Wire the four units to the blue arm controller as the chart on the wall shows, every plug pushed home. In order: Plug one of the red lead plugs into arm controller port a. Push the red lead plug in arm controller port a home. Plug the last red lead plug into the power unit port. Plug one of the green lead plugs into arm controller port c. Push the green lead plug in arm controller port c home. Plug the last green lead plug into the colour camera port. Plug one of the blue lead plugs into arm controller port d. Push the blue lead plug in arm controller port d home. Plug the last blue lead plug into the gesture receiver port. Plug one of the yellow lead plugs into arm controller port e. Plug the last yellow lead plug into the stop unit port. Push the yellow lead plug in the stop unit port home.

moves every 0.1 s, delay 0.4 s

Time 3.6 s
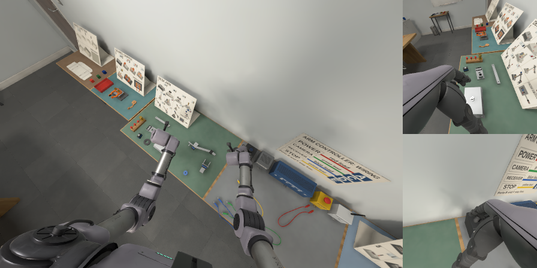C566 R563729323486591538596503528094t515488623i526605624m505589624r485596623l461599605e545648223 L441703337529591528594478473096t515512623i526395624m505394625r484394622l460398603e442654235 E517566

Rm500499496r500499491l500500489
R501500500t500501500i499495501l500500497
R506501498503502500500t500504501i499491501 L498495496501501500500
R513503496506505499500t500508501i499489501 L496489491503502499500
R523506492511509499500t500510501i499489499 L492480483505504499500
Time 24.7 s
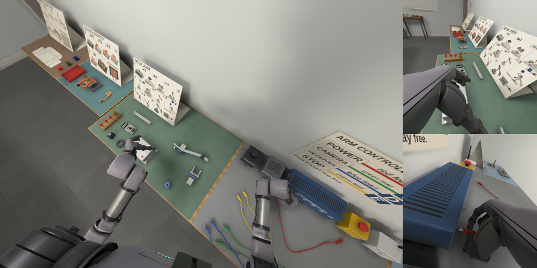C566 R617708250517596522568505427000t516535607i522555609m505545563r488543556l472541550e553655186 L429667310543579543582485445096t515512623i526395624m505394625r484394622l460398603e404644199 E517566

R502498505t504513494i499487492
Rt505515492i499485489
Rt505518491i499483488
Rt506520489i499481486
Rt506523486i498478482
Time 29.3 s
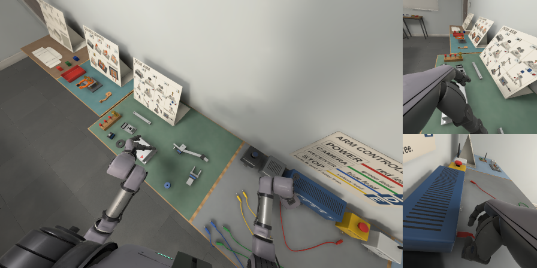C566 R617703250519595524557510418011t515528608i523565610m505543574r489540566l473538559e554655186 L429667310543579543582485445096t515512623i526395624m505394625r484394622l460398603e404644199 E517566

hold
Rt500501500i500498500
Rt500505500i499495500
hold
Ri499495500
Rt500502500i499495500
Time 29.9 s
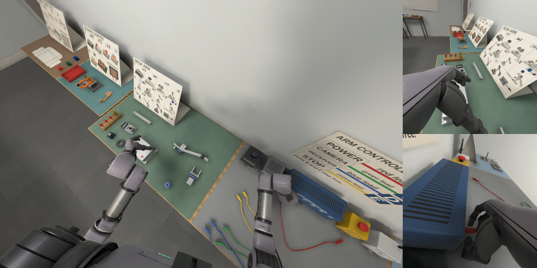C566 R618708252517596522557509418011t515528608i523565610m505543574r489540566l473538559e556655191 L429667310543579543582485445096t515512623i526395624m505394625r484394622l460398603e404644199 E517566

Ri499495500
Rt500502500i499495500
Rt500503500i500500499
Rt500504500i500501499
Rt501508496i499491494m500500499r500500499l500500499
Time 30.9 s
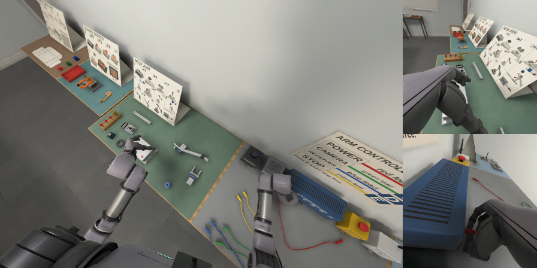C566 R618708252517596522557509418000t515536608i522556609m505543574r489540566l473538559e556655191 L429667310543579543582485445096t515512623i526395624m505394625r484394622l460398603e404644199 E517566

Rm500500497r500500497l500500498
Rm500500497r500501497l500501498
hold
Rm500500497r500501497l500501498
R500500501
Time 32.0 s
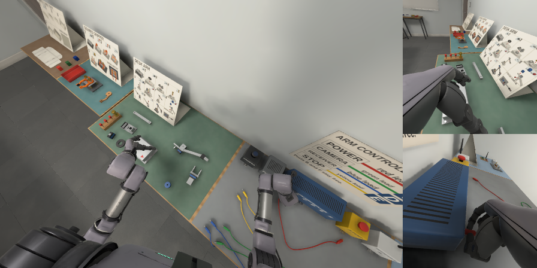C566 R618708252517596522557509418000t515536608i522555610m505543565r488542556l473539552e556655191 L429667310543579543582485445096t515512623i526395624m505394625r484394622l460398603e404644199 E517566

R506496513t506520488i499479484
R506496513t507522486i498477482
R505496512t508521487
Rt507521487
R503498509
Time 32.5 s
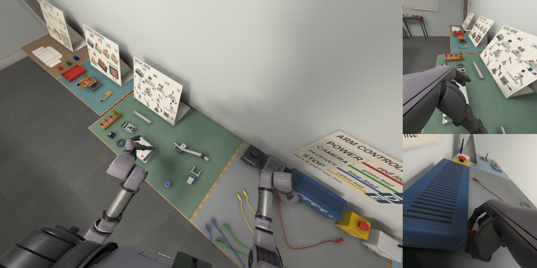C566 R618708253516596521556508418000t512537607i522555610m505545563r488543556l472540551e557654194 L428668310543579543582485445096t515512623i526395624m505394625r484394622l460398603e404644199 E517566

hold
R503499508
hold
hold
R501499505t505511494i499487492
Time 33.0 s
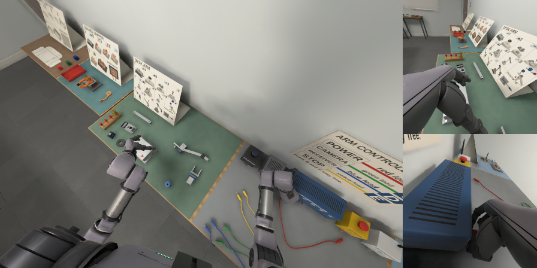C566 R619707254517596521556508418000t511539607i522555610m505545562r488543556l472540551e558654195 L429668310543579543582485445096t515512623i526395624m505394625r484394622l460398603e404644199 E517566

R500500502500499500500t501500500i500499500
Rt500499500i500501500
R500500502
R499496501t500499500
R498490497500500499500t500499500i500500499
R494484491504501497500t500495500i500504499m500500501
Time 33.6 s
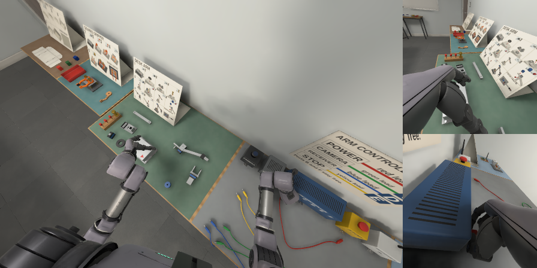C566 R619707254517596521557508418000t511538607i522556610m505545562r488543556l472540551e557654194 L429667310543579543582485445096t515512623i526395624m505394625r484394622l460398603e404644199 E517566

R489481483510502494500t502491501i501508499m500499505r500498505l500499504
R484483476515502490500t504492501i501507500m500499506r500499505l500499505
R483486473518503488500t504495501m500500506r500500506l500499506
R486489478516502490500m500500506r500499506l500499505
R491492486511501493500m500499505l500499504
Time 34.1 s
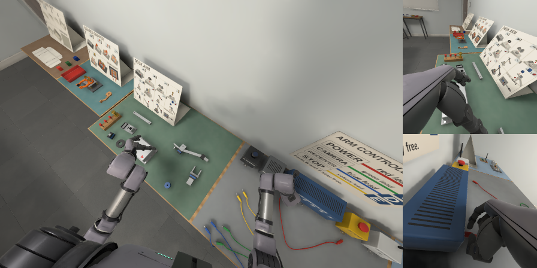C566 R618702252520595525556510418003t511535607i522559609m505545563r488543556l472540551e556655191 L429667310543579543582485445096t515512623i526395624m505394625r484394622l460398603e404644199 E517566

R497496495m500499504
R499499499502500499500
R500500500m500500501r500500501
hold
R501500499500501500500
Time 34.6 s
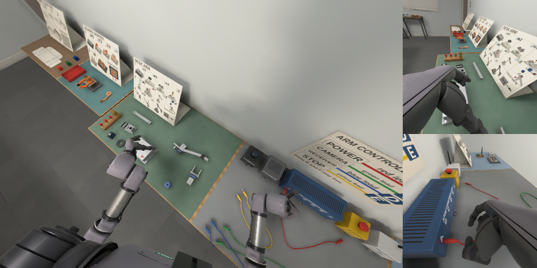C566 R612695242535582546556521420011t515528608i523565609m505544572r489540565l473538559e544653169 L429667310543579543582485445096t515512623i526395624m505394625r484394622l460398603e404644199 E517566

R506500495499502499500
R513500488497504497500
R525501477494508495500
R535501468492511494500
R542501461491512494500
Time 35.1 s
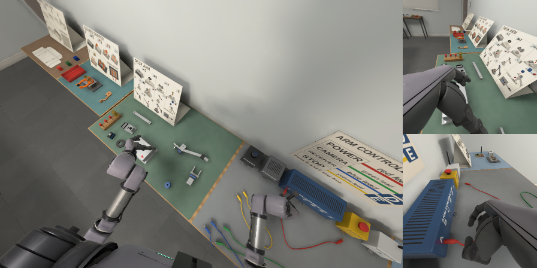C566 R612695242536581547556522420011t515528608i523565609m505543574r489540566l473538559e544653168 L429667310543579543582485445096t515512623i526395624m505394625r484394622l460398603e404644199 E517566

R545502458491512495500
R546504457491512498500
R547504458491511501500
R548505458491509505500
R548507458492508509500
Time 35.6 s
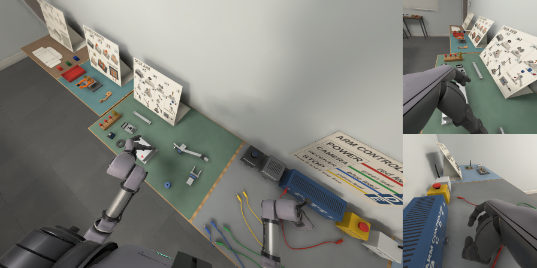C566 R629696226549582530543507410011t515528608i523565609m505543574r489540566l473538559e558651163 L429667310543579543582485445096t515512623i526395624m505394625r484394622l460398603e404644199 E517566

R545508460494507512500
R542508463495506512500
R532506472496504509500
R520504482497503506500
R507502492
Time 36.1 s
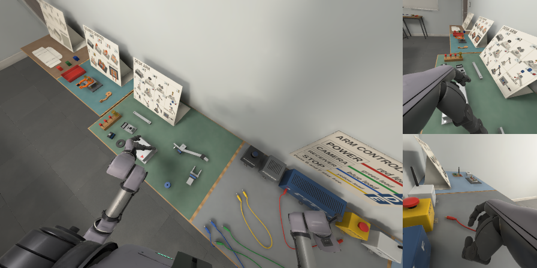C566 R654700203546588509527496404011t515528608i523565609m505543574r489540566l473538559e584640156 L429667310543579543582485445096t515512623i526395624m505394625r484394622l460398603e404644199 E517566

hold
R500500500
hold
R501501501500500501500
R506504501501500503500
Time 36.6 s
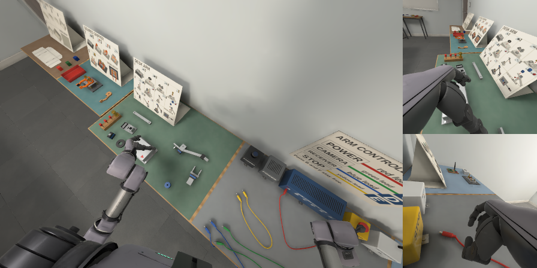C566 R665702192536593502522494403011t515528608i523565609m505543574r489540566l473538559e598630155 L429667310543579543582485445096t515512623i526395624m505394625r484394622l460398603e404644199 E517566

R513508502502499505500
R523515504503498508500
R529521504504498510500
R523522504503499508500
R513521502502499505500
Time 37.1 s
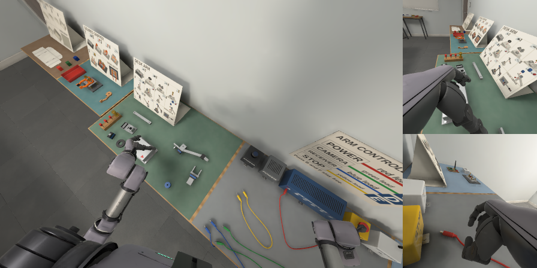C566 R668704193532595504523496403011t515528608i523565609m505543574r489540566l473538559e599630157 L429667310543579543582485445096t515512623i526395624m505394625r484394622l460398603e404644199 E517566

R503518501
R500515500
R500508500
hold
Rt501499501
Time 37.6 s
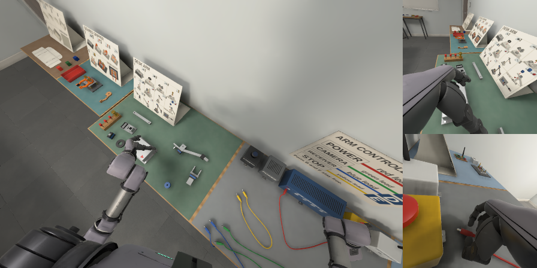C566 R677714194520598508525503403011t515528608i523565609m505543574r489540566l473538559e601633168 L429667310543579543582485445096t515512623i526395624m505394625r484394622l460398603e404644199 E517566

R499502500i500501501
Rt501501501i500500501
Rt501504501i500496501
Rt500504501
hold
Rt500502501i500496501
Rt500502501i500496501
Ri500496501
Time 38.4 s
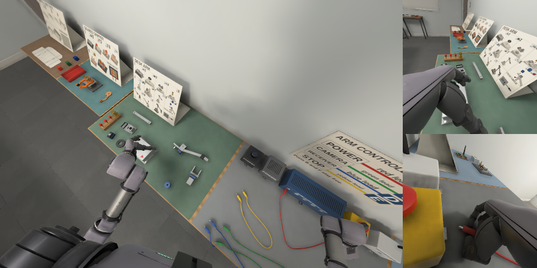C566 R677716195521598508525503403009t515529607i522564609m505543574r489540566l473538559e600635171 L429668310543579543582485445096t515512623i526395624m505394625r484394622l460398603e404644199 E517566

Rt500503500i500495500
Rt500503500i500499500
Rt501508496i499492495m500500499r500500499l500500499
Rt502517491i499485489m500500497r500500497l500500497
Rt504523486i499478483
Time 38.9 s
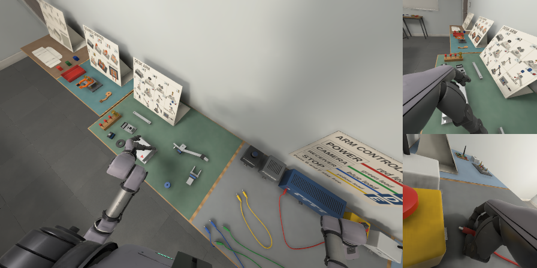C566 R677716195521597508525503403003t516533608i522558610m505543574r489540566l473538559e600635171 L429667310543579543582485445096t515512623i526395624m505394625r484394622l460398603e404644199 E517566

Rt504522488i498480485m500500497r500500497
R499498500t505522488i498479485m500500497r500500497l500500498
R500493500i498480486m500500497l500500498
R501485500t507520490i498481487m500500497r500500497l500500498
R501480500t508515493i499485490m500500497r500500497l500501498
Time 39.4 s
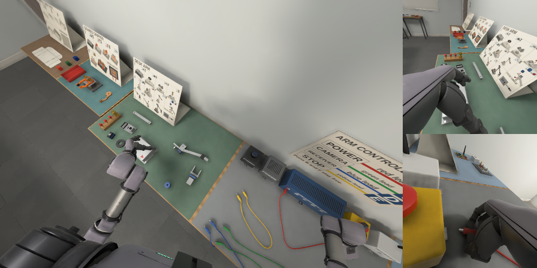C566 R677717195521598508525503403000t514536606i522555608m505544571r489540564l473538557e600635172 L429667310543579543582485445096t515512623i526395624m505394625r484394622l460398603e404644199 E517566

R500482500t508511495i499489493m500500497l500501498
R499488500t508512494i499487491m500500497r500501497l500501498
R499494501t507509496i499490494m500500497l500501498
R500498500r500501498l500501498
Rt505510495m500501498r500501499
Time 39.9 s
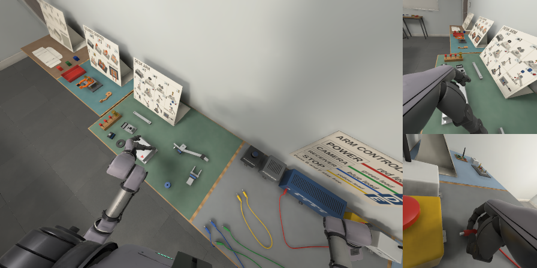C566 R677711195521597508525503403000t511537607i521554609m505544567r489540560l473538554e602632167 L429667310543579543582485445096t515512623i526395624m505394625r484394622l460398603e404644199 E517566

Rr500501499l500501499
R499499501
R495497503500499499500
R488495507501499498500
R475490514502498496500
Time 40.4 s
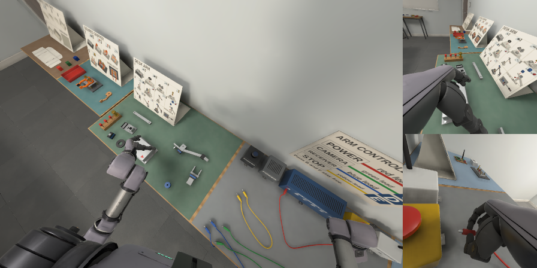C566 R677708195521598508525503403000t514535608i521554609m505544563r488541556l472540551e603630165 L429667310543579543582485445096t515512623i526395624m505394625r484394622l460398603e404644199 E517566

R464486521503497494500t504512494i499489493r500501500
R456484525504496493500
R453485527504496492500t505515492i499487491
R450487529504496492500t505517490i499485489
R449491530505496492500t506519488i499483487
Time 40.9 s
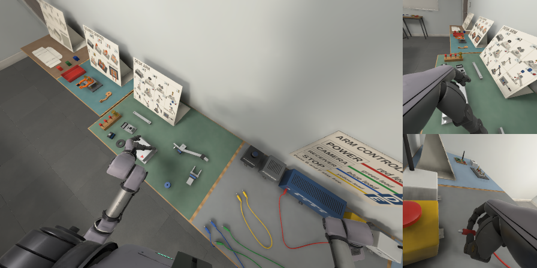C566 R672705198524597510527503404000t514535608i521554609m505545562r488542556l472540551e602629161 L429667310543579543582485445096t515512623i526395624m505394625r484394622l460398603e404644199 E517566

R448497531505496491500t506521487i499481485
R449502530505496491500t507523485i499479483
R452505529504496492500
R456505527504497492500t507523486
R467505520503498494500
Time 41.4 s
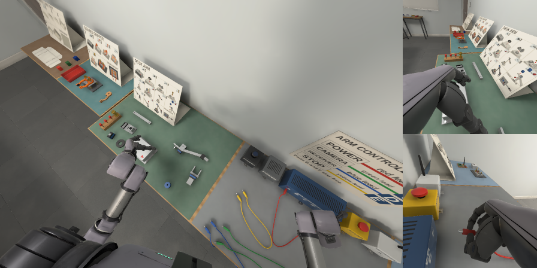C566 R647698213536591519535506406000t514536607i521554609m505545562r488543556l472540551e587638155 L429667310543579543582485445096t515512623i526395624m505394625r484394622l460398603e404644199 E517566

R480504512502498496500
R491502506t507521487i499481485
Rt506517490i499484488m500501499r500501499
Rt506512494i499488492r500501498l500501499
Rt505510495i499490494r500500499
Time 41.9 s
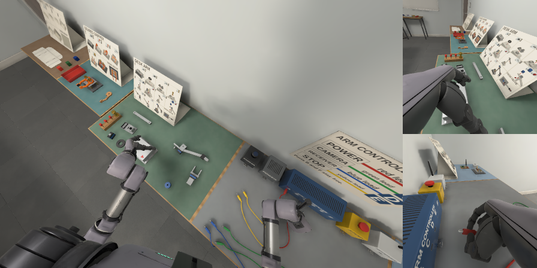C566 R625699226547584527540507409000t514536607i522554609m505545562r488543556l472540551e557651164 L428667310543579543582486445096t515512623i526395624m505394625r484394622l460398603e404644199 E517566

B499501500
Rm500500501r500500501l500499501 B497509500
B494524500
B490539500
B488547500
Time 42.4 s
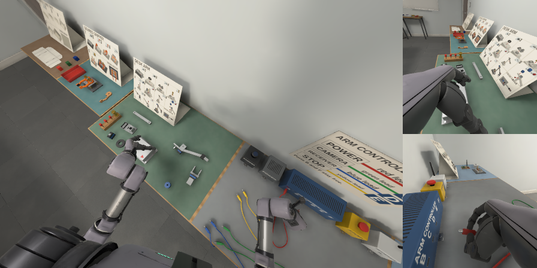C566 R622699228548583529542507409000t515536608i522554609m505546561r488544554l472541550e553652165 L429667310543579543582485445096t515512623i526395624m505394625r484394622l460398603e404644199 E517566

B488545500
B490536499
B495520499
hold
hold
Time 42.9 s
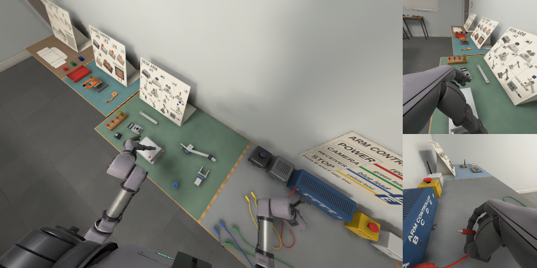C566 R622699228548583529542507409000t515535608i522554609m505546562r488544555l472540551e553652165 L428667310543579543582485445096t515512623i526395624m505394625r484394622l460398603e404644199 E517566

hold
hold
hold
hold
hold
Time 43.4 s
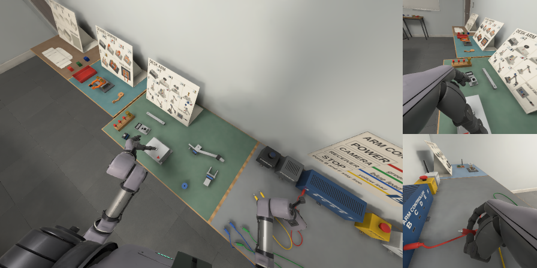C566 R622699228548583529542507409000t515535608i522554609m505546562r488544555l472540551e553652165 L429667310543579543582485445096t515512623i526395624m505394625r484394622l460398603e404644199 E517566

hold
R497499507501499501500
R493497516502497501500
R486497532504494502500
R481500544506492503500
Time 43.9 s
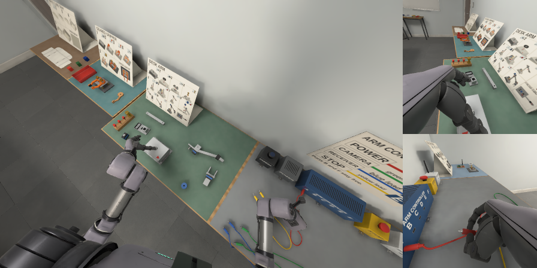C566 R622699228548583529542507409000t515535608i522554609m505546562r488544555l472540551e553652165 L429667310543579543582485445096t515512623i526395624m505394625r484394622l460398603e404644199 E517566

R479507549507491504500
R481514546506491504500t505512494i499489493r500499500
R485514533505493503500
R490510522504496502500t505515492i499487491
R496505509502498501500t506517490i499485489
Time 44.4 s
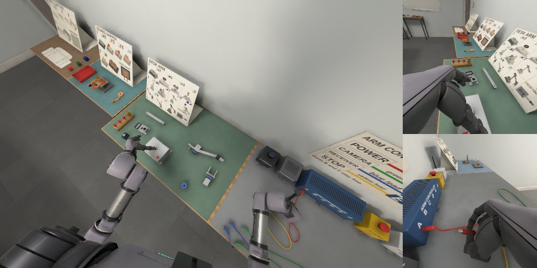C566 R617699240543582537548513413000t515535608i522554609m505546562r488544555l472540551e547654173 L429667310543579543582485445096t515512623i526395624m505394625r484394622l460398603e404644199 E517566

Rt505513493i499488492
R500500500t504511495i499490494
hold
hold
R502501502497499502500
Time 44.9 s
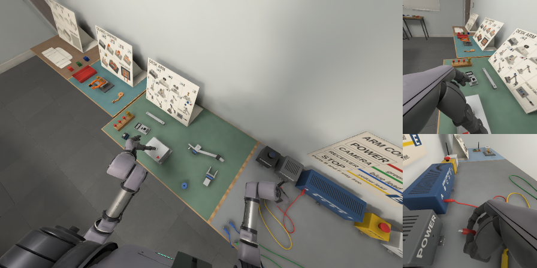C566 R610704256535581547556522420000t515535608i522554609m505546562r488543555l472540551e542655183 L429667310543579543582485445096t515512623i526395624m505394625r484394622l460398603e404644199 E517566

R504502504492499505500
R507503508487499509500
R509505511482498512500
R512505515480498513500t505512494i499489493
R514504517482498512500t505515492i499487491
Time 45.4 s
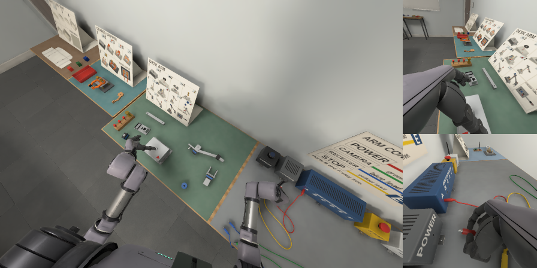C566 R610704256534582546556522420000t515535608i522554609m505546562r488543555l472540551e542655183 L429667310543579543582485445096t515512623i526395624m505394625r484394622l460398603e404644199 E517566

R513502516489499508500t505517490i499485489
R509500512t506520488i499483487
R505500505t506519489i499483488
Rt505514493i499487492m500500499r500501499l500501499
Rt504511495i499490494
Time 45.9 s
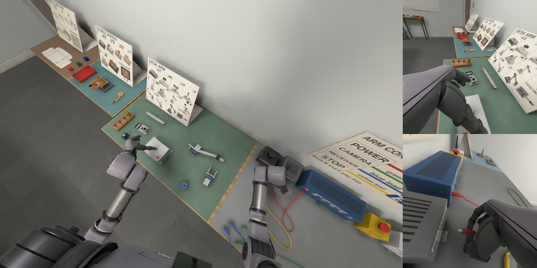C566 R614707262515597520556508417000t516535608i522554609m505546562r488543555l472540551e554654202 L429667310543579543582485445096t515512623i526395624m505394625r484394622l460398603e404644199 E517566

hold
R500500501r500500501
R502500504499498500500
R504500508499497499500
R505500509
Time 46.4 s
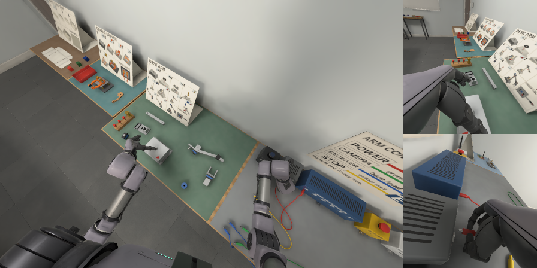C566 R617707265513598517556507417000t515535608i522554609m505546562r488544555l472541550e557653207 L429667310543579543582485445096t515512623i526395624m505394625r484394622l460398603e404644199 E517566

R505500507
R504499505
R503499506t504512493i499489493m500500501l500499501
Rt505515492i499487491
R502498504t505517490i499485489
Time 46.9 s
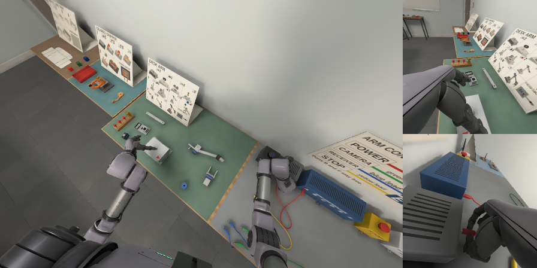C566 R618708267513598516558506419000t515535608i522554609m505546562r488544556l472541550e558652209 L429667310543579543582485445096t515512623i526395624m505394625r484394622l460398603e404644199 E517566

Rt506519489i499483487
Rt506521487i499481485
Rt507523485i499479483
R502498505
R503498507
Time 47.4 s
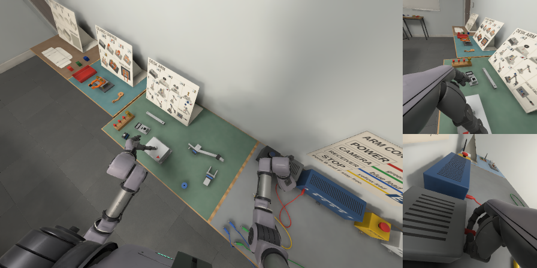C566 R619707268513598516558506419000t515536607i522554609m505546562r488544556l472540551e558652211 L429667310543579543582485445096t515512623i526395624m505394625r484394622l460398603e404644199 E517566

R503497508
R504497509
R505497511
R506496512
R506495513
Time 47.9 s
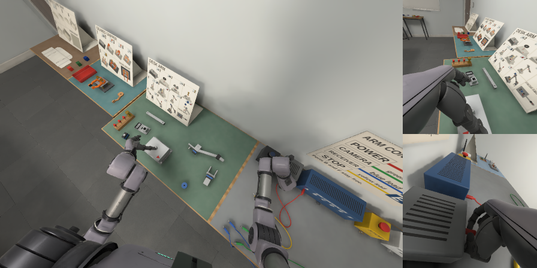C566 R619707269513598516558506419000t515536607i522555609m505546562r488544556l472540551e559651212 L429667310543579543582485445096t515512623i526395624m505394625r484394622l460398603e404644199 E517566

R504496511
R504496511
hold
Rt505521487
R505497510
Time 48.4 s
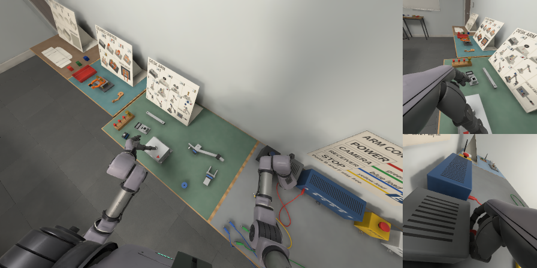C566 R620707270513598515558505418000t514537607i522555609m505546562r488544556l472540551e560651214 L429667310543579543582485445096t515512623i526395624m505394625r484394622l460398603e404644199 E517566

hold
hold
hold
R502498506500499500500t504511495i499488493
R500499503t501500500i500499500
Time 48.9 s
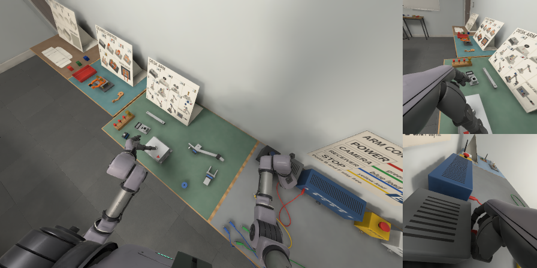C566 R621707271513598516557505418000t511538606i522555609m505546562r488544556l472540551e560650214 L428667310543579543582485445096t515512623i526395624m505394625r484394622l460398603e404644199 E517566

R500500503500500500500t500499500i500501500
R500499502
R499495501t500499499i500500499
R497489497t500499500i500500499
R492484490506501496500t500495500i500504499
R487482482513502491500t503492501i501508500m500499505r500498504l500499504
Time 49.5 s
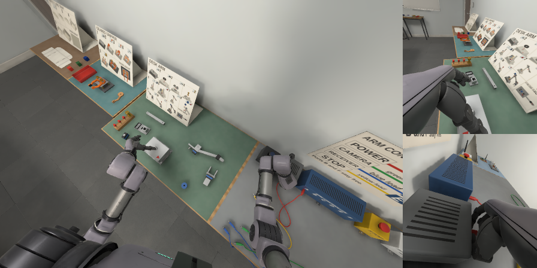C566 R621707271513598516557505418000t511537607i522557610m505546562r488544556l472540551e560651213 L429667310543579543582485445096t515512623i526395624m505394625r484394622l460398603e404644199 E517566

R483484474519503488500t504493502m500498507r500497506l501497505
R483485473522503486500m500499506r500499505l501498506
R487489478518503489500t502498501m500500506r500499506l500499505
R492493487512502493500m500500505r500499505
R497496495506501496500t501499500l500500502
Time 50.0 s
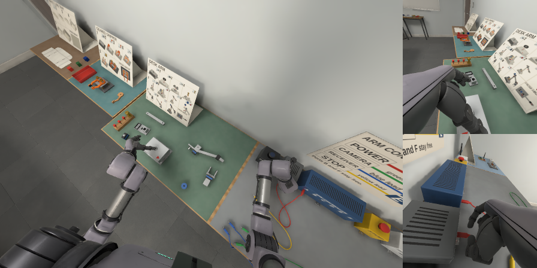C566 R617700266521594527557511418008t512531607i522562609m505545565r488542558l472539553e556653205 L429667310543579543582485445096t515512623i526395624m505394625r484394622l460398603e404644199 E517566

hold
Rm500500501
hold
E498500
E481500
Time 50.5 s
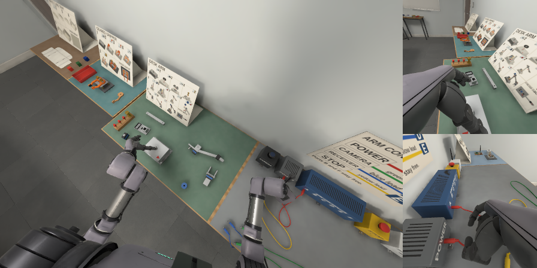C566 R613695259535581546556521420012t515528608i523565609m505544573r489540565l473538559e545655186 L429667310543579543582485445096t515512623i526395624m505394625r484394622l460398603e404644199 E517566

E452499
E419498
E396498
E390498
E405498
E437499
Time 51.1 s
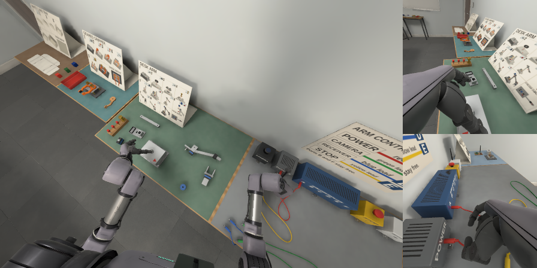C566 R608695276527581551568521430012t515528608i523565609m505544574r489540566l473538559e551655193 L418667298536579549590485459096t515512623i526395624m505394625r484394622l460398603e411644184 E508565

hold
hold
hold
hold
hold
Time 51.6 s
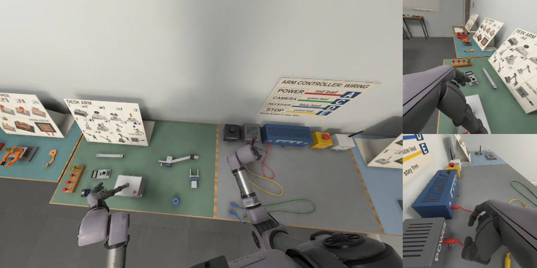C566 R580695316504581558591521464012t515528608i523565609m505544574r489540566l473538559e564655217 L399668256512579560599485500096t515512623i526395624m505394625r484394622l460398603e440644150 E483565

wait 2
Rt500498503i500503505m500500503
Rt499489512i501515514m500503520
Rt500476516i502530516m500524542
Rt500467512i503535509m500549546
Rt501472504i502523502m500558531
Rm500537510
Rt500492498i500503499m500521500
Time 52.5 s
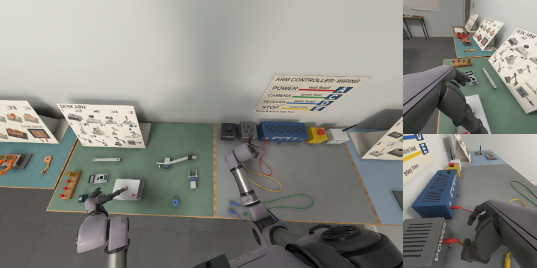C566 R578695318502581558592521467022t515522616i523574620m505544586r489540566l473538559e564655218 L398668254510579560599485502096t515512623i526395624m505394625r484394622l460398603e442644149 E482565

hold
Rm500505500
hold
hold
hold
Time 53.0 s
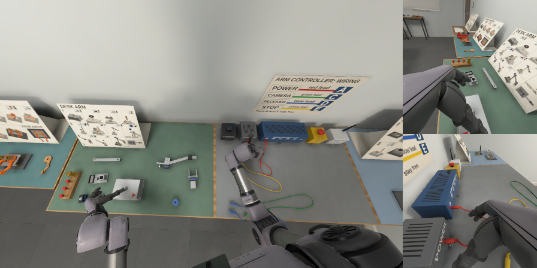C566 R578695318502581558592521467096t515489623i526604625m505603625r489540566l473538559e564655218 L398668254510579560599485502096t515512623i526395624m505394625r484394622l460398603e442644149 E482565

R499500496500495497500t500507502i500496501m500499500
R498501491500489493500t500511502i499493501m500495500
R498502485500484489500t500513502i499490501m500492500
R498502483499480487500t500512500i499490500m500489500
R497502482499477486500t500511500i499490500m500489500
R496502481500476485500t500510500i499490500m500489500
R496503479500475484500t500510500i499489500m500489500
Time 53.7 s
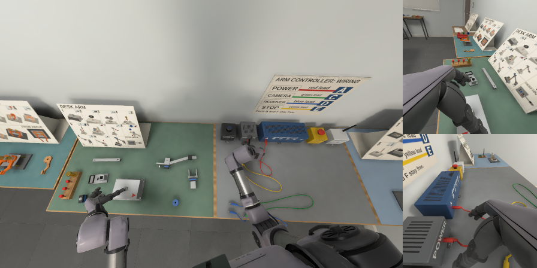C566 R578696316502581558595517474096t515493624i526601625m505605625r489540566l473538559e564655215 L398668254510579560599485502096t515512623i526395624m505394625r484394622l460398603e442645149 E482565

R496502479500475484500t500510500i499489500m500489500
R497502480500475484500t500511500i499489500m500489500
R497502480500475484500t500509500i499489500m500489500
R497503480499474484500t500509500i499489500m500489500
R497502480499474484500t500509500i499494500m500488500
